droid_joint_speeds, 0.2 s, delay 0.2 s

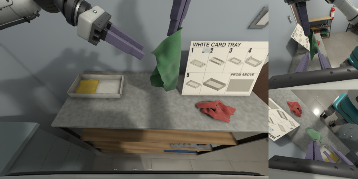R joints 131 19 -97 67 -56 111 -162, 464 -119 1258, 0 0 -100, -55 83 0, 2. L joints 107 44 -89 100 -40 53 -42, 447 -17 1207, -1 -85 -53, -100 1 0, 40. Torso joints 386. Base. Head 0 49. Camera 148 0 1352, 66 0 -75, 0 -100 0

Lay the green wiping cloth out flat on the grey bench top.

[0.00, 0.00, 0.00, 0.00, 0.00, 0.00, 0.00, 1.00, 0.02, -0.24, -0.02, -0.04, -0.09, -0.16, 0.15, 0.69, 0.000, 0.000, 0.000, 0.00, 0.00, 0.00]
